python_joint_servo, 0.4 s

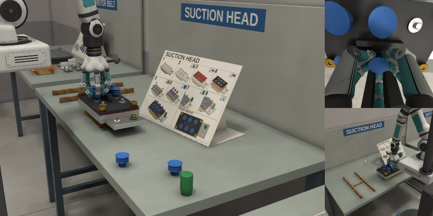R joints -6 25 142 -2 12 152, 374 31 119, 1 -1 -100, -81 -59 -1, 34, tips 0 -25 146, 23 -7 146, 14 20 146, -15 21 146, -25 -8 146. Torso joints 784. Base. Camera -186 -1327 526, 51 80 -31, 84 -54 0
arm.servo_j([-0.101, 0.430, 2.483, -0.037, 0.216, 2.645])
arm.gripper.move(0.034)
arm.move_thumb(0.000, -0.025, 0.146)
arm.move_index(0.023, -0.007, 0.146)
arm.move_middle(0.014, 0.020, 0.146)
arm.move_ring(-0.015, 0.021, 0.146)
arm.move_little(-0.025, -0.008, 0.146)
torso.move(0.784)
base.move(0.000, 0.000, 0.000)

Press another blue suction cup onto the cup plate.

arm.servo_j([-0.102, 0.465, 2.475, -0.045, 0.192, 2.653])
arm.gripper.move(0.020)
arm.move_thumb(-0.001, -0.010, 0.139)
arm.move_index(0.001, 0.000, 0.134)
arm.move_middle(0.001, 0.001, 0.133)
arm.move_ring(-0.001, 0.001, 0.133)
arm.move_little(-0.004, -0.002, 0.135)
torso.move(0.783)
